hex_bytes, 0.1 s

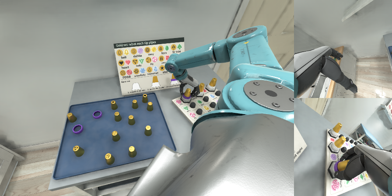R 228 523 539, 0 100 0, 99 0 -14, 39, tips 15 19 125, 22 72 125, 4 74 125. L -506 -21 29, 0 100 0, 79 0 -62, 96, tips 15 12 123, 21 -106 124, 4 -106 125. Base. Head -52 46. Camera 1405, 0 72 69, 100 0 0

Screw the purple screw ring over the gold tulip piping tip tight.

802800808800803898C56800800800800800800800800800800800800800800800000800800800800800800800800800800800800800800
